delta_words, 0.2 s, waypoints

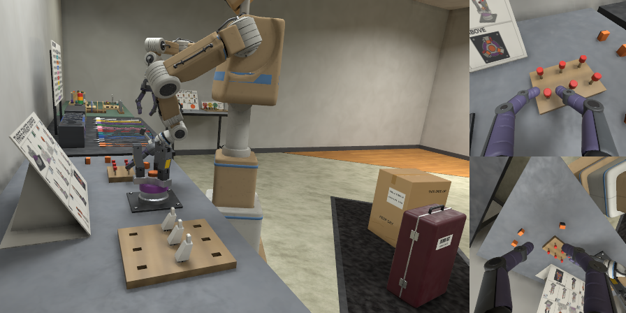R -398 179 1443, -10 97 -21, 90 -1 -44, 47, tips 0 -32 146, 0 32 147. L -386 360 1185, -76 64 -10, -13 0 99, 25, tips 0 21 146, 0 -21 147. Base. Camera 422, 2 24 97, 100 -8 0

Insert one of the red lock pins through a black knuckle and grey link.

R right 0 open 1t500500500i500500500 L down 5 tipaway 0 open 1t500500500i500500500 B500500500
